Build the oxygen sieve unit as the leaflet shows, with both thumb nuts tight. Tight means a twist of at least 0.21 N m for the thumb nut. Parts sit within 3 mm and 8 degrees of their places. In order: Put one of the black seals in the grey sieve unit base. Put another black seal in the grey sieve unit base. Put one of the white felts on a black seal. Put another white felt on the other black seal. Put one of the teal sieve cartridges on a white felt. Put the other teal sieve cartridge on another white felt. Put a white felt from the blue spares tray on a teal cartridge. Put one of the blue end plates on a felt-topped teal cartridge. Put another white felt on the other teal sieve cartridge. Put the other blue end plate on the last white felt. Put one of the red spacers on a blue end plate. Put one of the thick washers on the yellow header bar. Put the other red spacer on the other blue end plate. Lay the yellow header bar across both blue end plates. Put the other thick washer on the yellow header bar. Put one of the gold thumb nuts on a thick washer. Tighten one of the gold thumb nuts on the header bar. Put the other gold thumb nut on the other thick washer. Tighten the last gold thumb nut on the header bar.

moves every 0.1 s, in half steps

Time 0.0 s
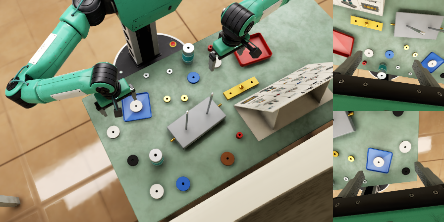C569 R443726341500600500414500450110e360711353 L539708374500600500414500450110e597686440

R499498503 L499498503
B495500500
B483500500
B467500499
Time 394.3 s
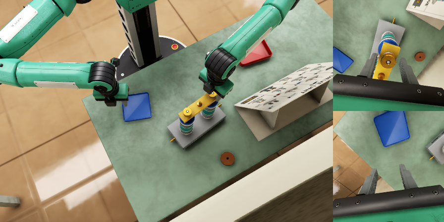C569 R441730345500600501600500498047e349676358 L528727351500600500569500428048e589677421

L499498503500436500500
L499500503500436500500
L499500503500446500500
L501498502500472500500
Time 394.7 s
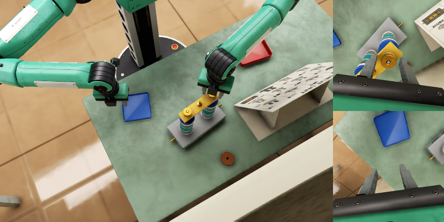C569 R441730345500600501600500498047e349676358 L528727351500600501595500470048e589677421

hold
hold
L501498504
hold
hold
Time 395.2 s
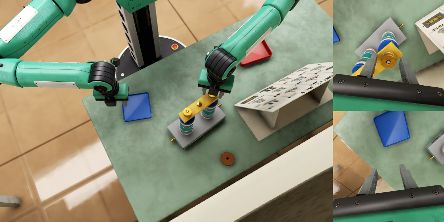C569 R441730345500600501600500498047e349676358 L528727351500600501596500473048e589677421

hold
L499498503500498500494
hold
L499498503498500501494
hold
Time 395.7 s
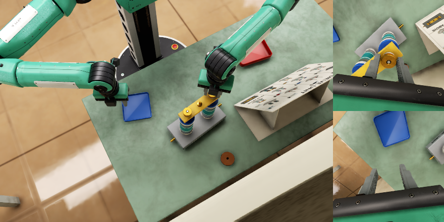C569 R441730345500600501600500498047e349676358 L528727351500600501597500474036e589677421

L502498503500500500494
hold
L501498504499500498494
hold
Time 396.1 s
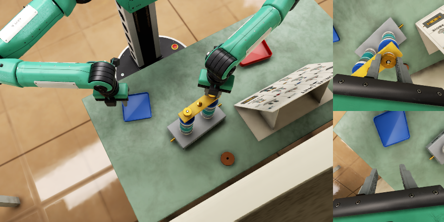C569 R441730345500600501600500498047e349676358 L528727351500600501597500474032e589677421

hold
hold
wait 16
L501498502500512500500
L501498502500544500500
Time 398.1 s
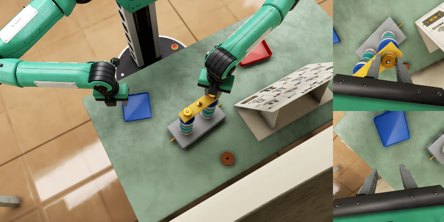C569 R441730345500600501600500498047e349676358 L528727351500600500596500471031e589677421

L501498502500570500500
L501498502500580500500
L502498503500582500500
L502498503500582500500
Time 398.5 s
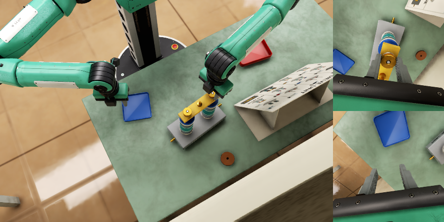C569 R441730345500600501600500498047e349676358 L528727351500600500560500420031e589676421

L502498503500582500500
L501498502500580500500
L501498502500580500500
L501498502500582500500
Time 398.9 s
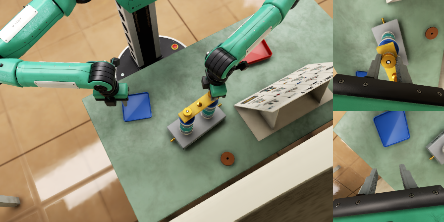C569 R441729345500600501600500498047e349676358 L528727351500600500505500400031e589675421

L501498502500582500500
L499498503500582500500
L499498503500582500500
L499498503500582500500
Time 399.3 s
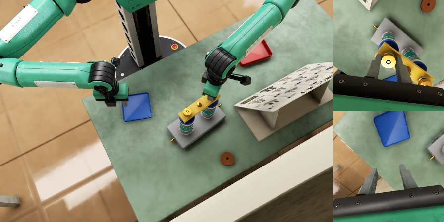C569 R441730345500600501600500498047e349676358 L528727351500600500454500411031e590675421

L501498504500580500500
L501498504500580500500
L499498503500582500500
L499498503500582500500
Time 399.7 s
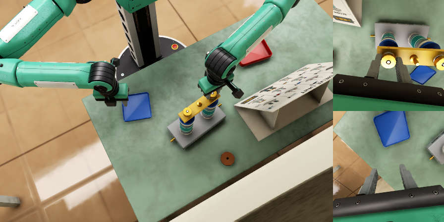C569 R441730345500600501600500498047e349676358 L528727351500600500412500452031e590674421

L499498503500582500500
L499498503500582500500
L499498503500582500500
L501498502500568500500
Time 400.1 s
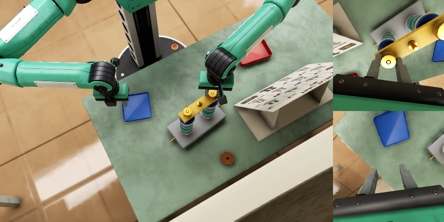C569 R441730345500600501600500498047e349676358 L528727351500600500400500510031e590673421

L501498502500538500500
hold
hold
L501498502500500500517
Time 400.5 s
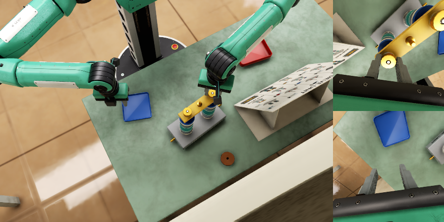C569 R441729345500600501600500498047e349676358 L528727351500600500404500526031e590673421

hold
hold
hold
L501498504
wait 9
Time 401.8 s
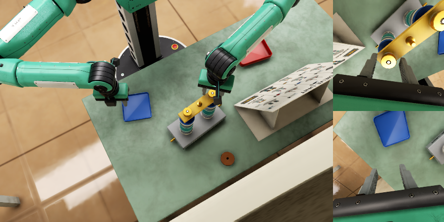C569 R441730345500600501600500498047e349676358 L528727351500600500404500526048e590673421

L499498503500490500500
L499498503500466500500
L501498504500446500500
L502498503500438500500
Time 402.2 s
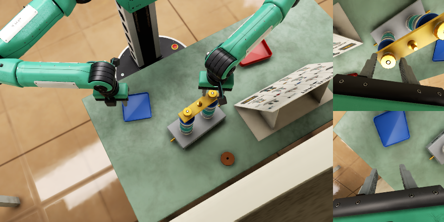C569 R441730345500600501600500498047e349676358 L528727351500600500400500505048e590673421

L502498503500438500500
L499498503500438500500
L499498503500436500500
L499498503499436498500
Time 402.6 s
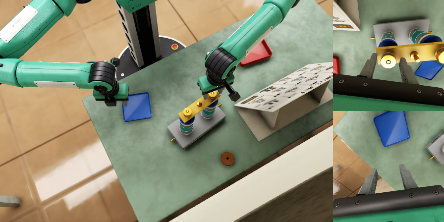C569 R441730345500600501600500498047e349676358 L528727351500600501409500460048e589674421

L501500502499436498500
L501498504498438501500
L501498504498438501500
L502498503500436500500
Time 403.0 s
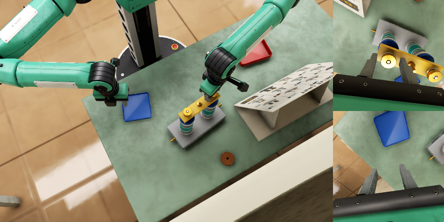C569 R441730345500600501600500498047e349676358 L528727351500600500436500423048e590674421

L501498502500436500500
L499498503500438500500
L501498504500438500500
L501498504500436500500
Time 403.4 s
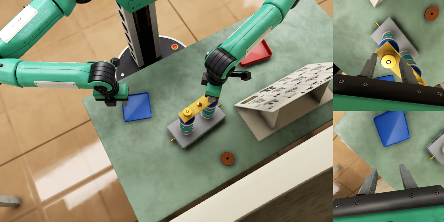C569 R441730345500600501600500498047e349676358 L528727351500600500472501404048e589675421

L501498502500436500500
L499498503500438500500
L499498503499438498500
L499498503499436498500
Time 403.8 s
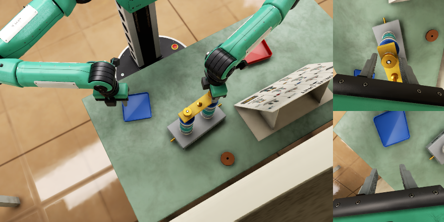C569 R441730345500600501600500498047e349676358 L528727351500600501524501403048e589675421

L501498502498436501500
L502498503498438501500
L502498503500438500500
L499498503500438500500
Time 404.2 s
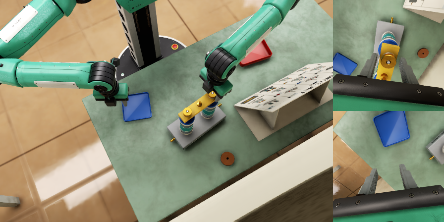C569 R441730345500600501600500498047e349676358 L528727351500600500560500420048e589676421

L499498503500436500500
L501500504500436500500
L502500503500438500500
L502498503500448500500
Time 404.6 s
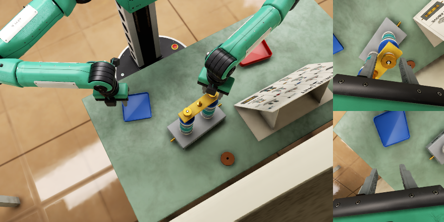C569 R441730345500600501600500498047e349676358 L528727351500600500592500461048e589677421

L501498502500470500500
L499498503
hold
hold
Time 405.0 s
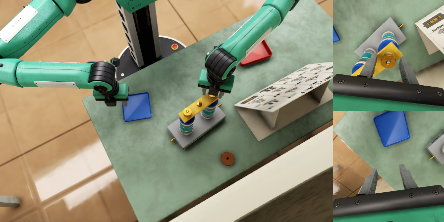C569 R441730345500600501600500498047e349676358 L528727351500600501597500474048e589677421

hold
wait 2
L501498504500500500494
hold
L501498502500500500494
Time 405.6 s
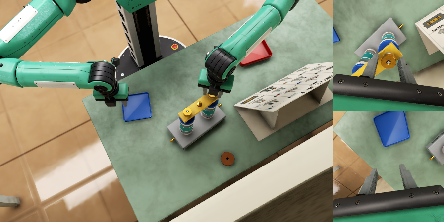C569 R441730345500600501600500498047e349676358 L528727351500600501596500474036e589677421

L501498502
L499498503500500500494
hold
L501498504499500498494
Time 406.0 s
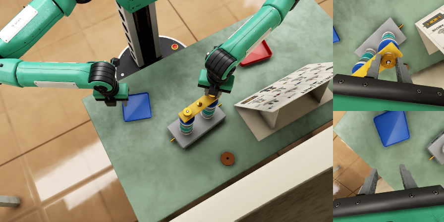C569 R441730345500600501600500498047e349676358 L528727351500600501596500474032e589677421

hold
hold
hold
L499498503
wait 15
L501498502498512501500
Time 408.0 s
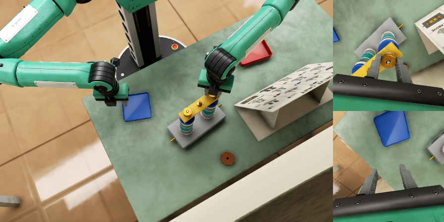C569 R441730345500600501600500498047e349676358 L528727351501600501596500473031e589677421

L501498502498544501500
L501498502500570500500
L502498503500580500500
L502498503500580500500
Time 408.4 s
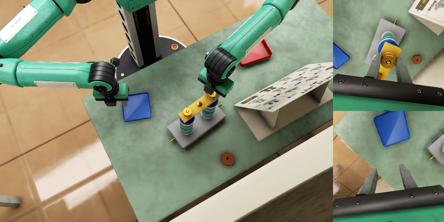C569 R441729345500600501600500498047e349676358 L528727351500600500577500436031e589676421

L501498504500580500500
L499498503500582500500
L499498503500582500500
L499498503500582500500
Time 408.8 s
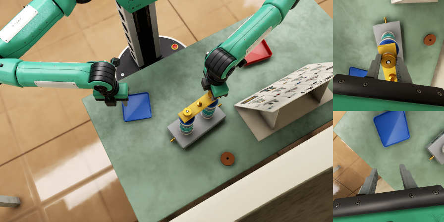C569 R441730345500600501600500498047e349676358 L528727351500600500527500404031e589675421

L502498503501582502500
L502498503501580502500
L502498503500580500500
L502498503500582500500
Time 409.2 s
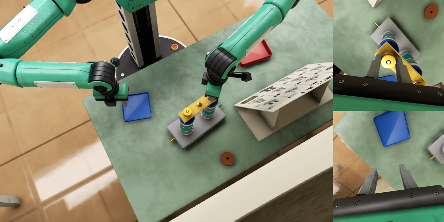C569 R441730345500600501600500498047e349676358 L528727351500600500469500405031e590675421

L501498502500582500500
L501498502500582500500
L501498502500582500500
L501498502500582500500
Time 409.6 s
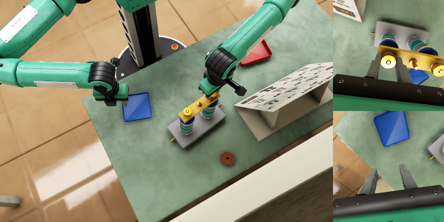C569 R441729345500600501600500498047e349676358 L528727351500600500416500446031e590674421

L501498504500582500500
L501498504500580500500
L501498504500580500500
L499498503498582501500
